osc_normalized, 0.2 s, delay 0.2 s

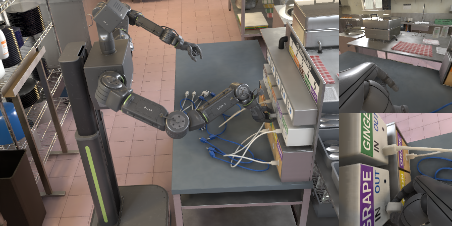R 741 -176 199, 83 43 -35, -5 -57 -82, 1, tips 7 33 102, 14 56 106, 5 37 55, -8 35 48, -18 35 44. L 446 355 228, 42 -50 -76, -77 -64 0, 17, tips 13 -19 104, 13 -60 105, 5 -37 62, -8 -34 56, -18 -33 50. Base. Camera 409 -1585 1178, -6 83 -55, 100 2 -9

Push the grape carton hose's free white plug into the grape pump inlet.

[-0.057, 0.004, 0.008, 0.035, -0.051, 0.000, 0.63, -0.004, 0.005, 0.005, -0.003, -0.006, 0.007, 0.000, 0.000, 0.000, 0.001, -0.003, 0.022, 0.000, 0.000, 0.000, -0.003, 0.001, 0.002, 0.000, 0.000, 0.000, 0.58, 0.000, 0.000, 0.000, 0.000, 0.000, 0.000, 0.000, 0.000, 0.000, 0.000, 0.000, 0.000, 0.000, 0.000, 0.000, 0.000, 0.000, 0.000]
